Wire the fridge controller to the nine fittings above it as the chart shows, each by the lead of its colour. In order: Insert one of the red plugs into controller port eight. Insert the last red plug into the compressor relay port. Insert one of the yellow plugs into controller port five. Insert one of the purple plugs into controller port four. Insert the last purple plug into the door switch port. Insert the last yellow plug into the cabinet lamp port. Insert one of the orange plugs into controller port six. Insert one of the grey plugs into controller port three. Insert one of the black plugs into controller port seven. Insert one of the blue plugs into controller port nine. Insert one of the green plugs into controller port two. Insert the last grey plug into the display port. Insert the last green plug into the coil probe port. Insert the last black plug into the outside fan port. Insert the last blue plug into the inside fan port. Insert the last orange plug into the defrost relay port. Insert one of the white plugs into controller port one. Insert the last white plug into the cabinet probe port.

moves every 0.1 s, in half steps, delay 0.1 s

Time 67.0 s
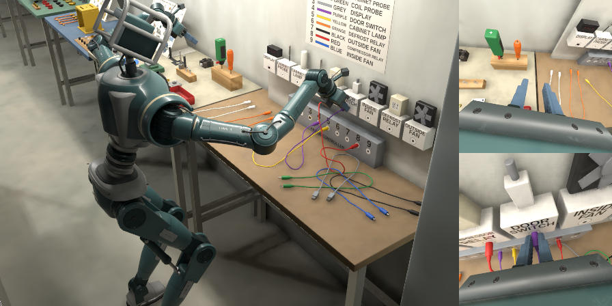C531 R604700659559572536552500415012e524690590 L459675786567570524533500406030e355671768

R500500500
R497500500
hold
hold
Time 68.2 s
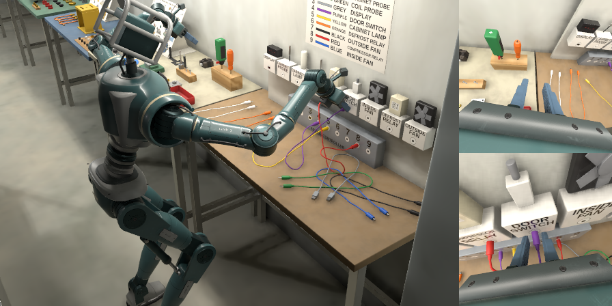C531 R603699658560571536552500414025e523691588 L459675787567570524534500406030e355671768

R447470471
R425478469500496500500
R410498479500492503500
R406520513500486503500
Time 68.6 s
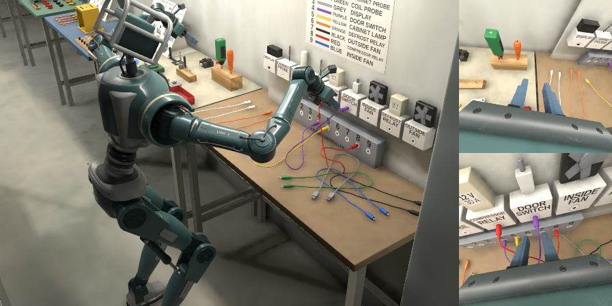C531 R590694653560571537553500415025e521691579 L459675787567570524533500406030e355671768

R405540548500478500500
R407554574500472500500
R408558587500470500500
R408558592501470501500
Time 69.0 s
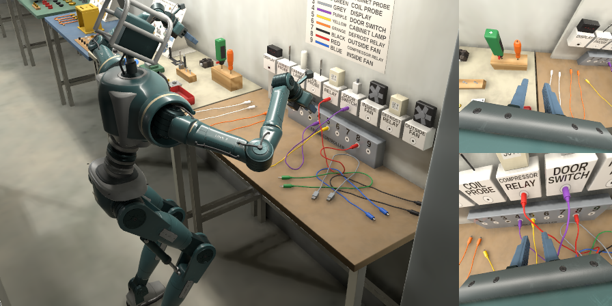C531 R570703664553571546566500425025e518695573 L459675787567570524534500406030e355671768

R410558591501470501500
R411556589501470501500
R408558589500470500500e502530548
R411558587500472500500
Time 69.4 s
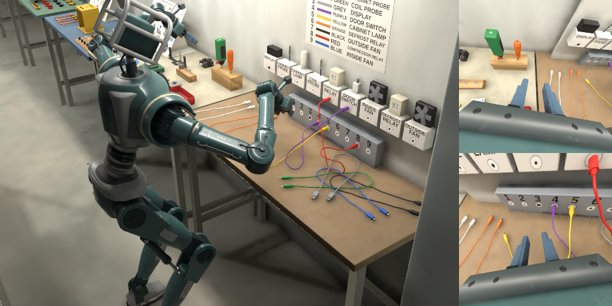C531 R549717686540571558582500443025e519704584 L459675787567570524534500406030e355671768

R416558585500472500500
R430562574501476501500
R448568562501482501500
R473566541500490500500
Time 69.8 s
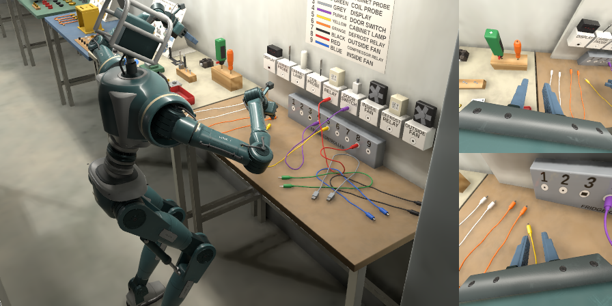C531 R534731702529571564591500458025e517712594 L459675787567570524534500406030e355671768

R490556521501496499500
R499538507
R500520503
R501508501
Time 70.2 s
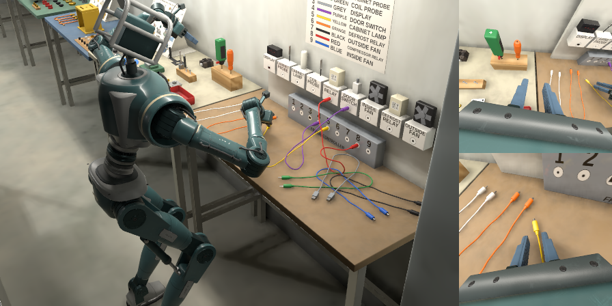C531 R533739705528571565592500460025e515716596 L459675786567570524533500406030e355671768

hold
hold
hold
R506504509500498500503
R511510520500498500497
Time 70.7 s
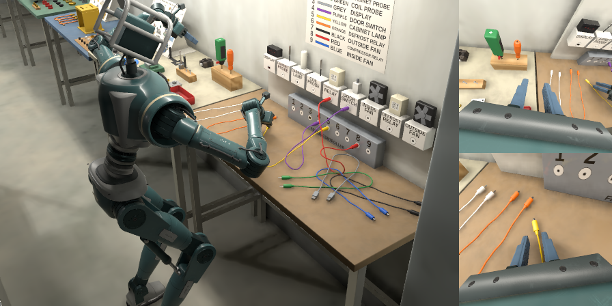C531 R533740705528571565592500460025e515716596 L459675787567570524534500406030e355671768

R517518534500496500500
R519524540
R515526533500498500500
R510524521
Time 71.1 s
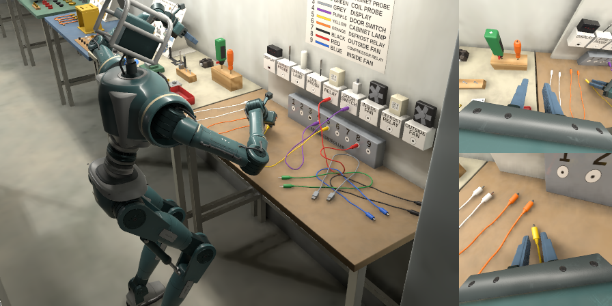C531 R536743711527571566593500462022e515717601 L459675787567570524534500406030e355671768

R504516510
R501510504
R500506503
hold
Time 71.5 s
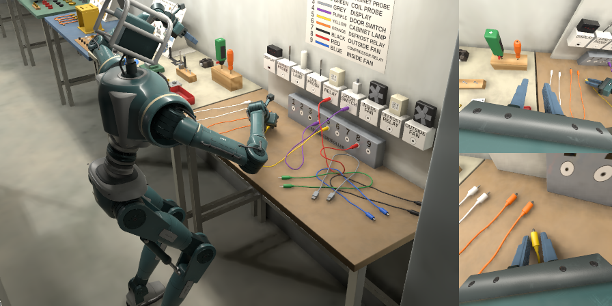C531 R537747714527570566593500462022e514718604 L459675786567570524533500406030e355671768

R501506501499500501478
hold
R499506501
hold
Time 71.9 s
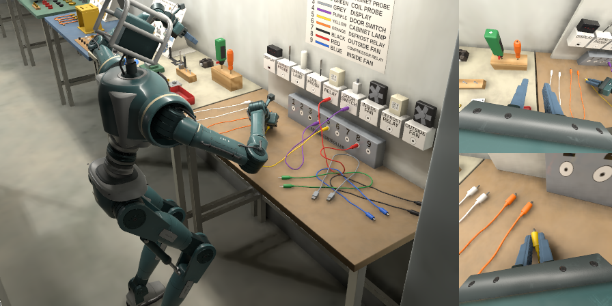C531 R538747714527571565593500462013e514718604 L459675786567570524533500406030e355671768

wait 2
R497502503
R499492501
R499476501
R500456500
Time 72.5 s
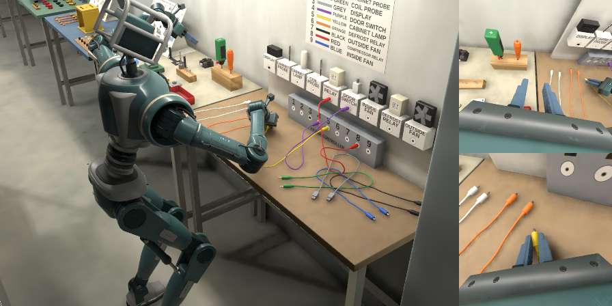C531 R537746714526571565593500463012e514718605 L459675787567570524534500406030e355671768

R500454500
R500464500
R500480500
hold
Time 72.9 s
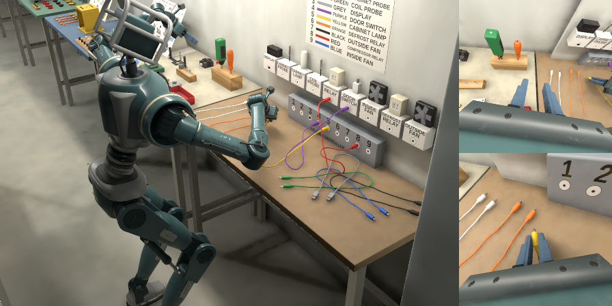C531 R537738714526571565593500463012e516714605 L459675787567570524534500406030e355671768

hold
hold
R501490499
R503474500500502500500
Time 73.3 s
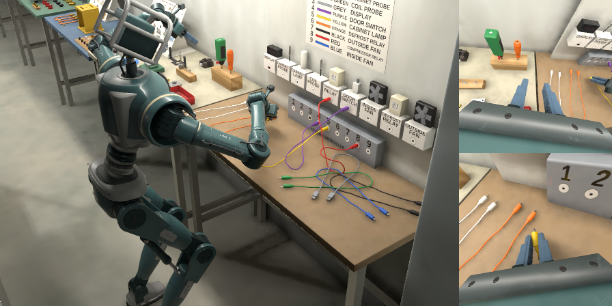C531 R537736714526571565593500463012e517714605 L459675787567570524534500406030e355671768

R507446499501512499500
R511420497501524499500
R523396495501542499500e515454538
R533386493501558499500e515442553
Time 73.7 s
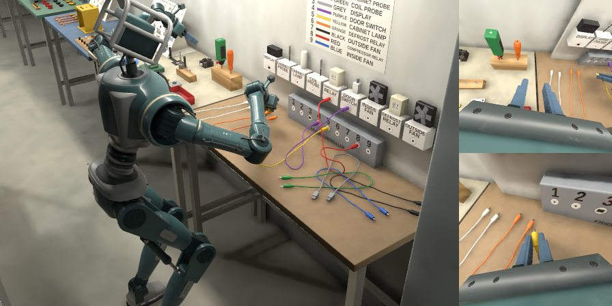C531 R539723714535570562587500451012e518710607 L459675786567570524534500406030e355671768

R540392495503564497500
R545408501501558496500
R554438515500542497500
R558470525500524497500
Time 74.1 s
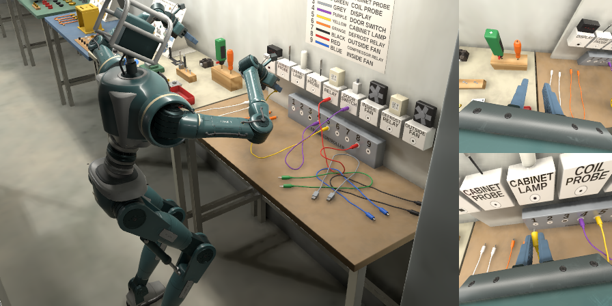C531 R548702713559569543559500419012e520698620 L459675787567570524534500406030e355671768

R555494528501510499500
R545502526
R529504519
R514502509
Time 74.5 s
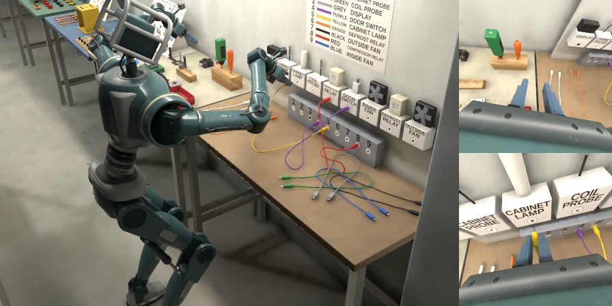C531 R559700719562568538553500415012e518692629 L459675787567570524534500406030e355671768

R504502504
hold
hold
hold
R501504501499500501500
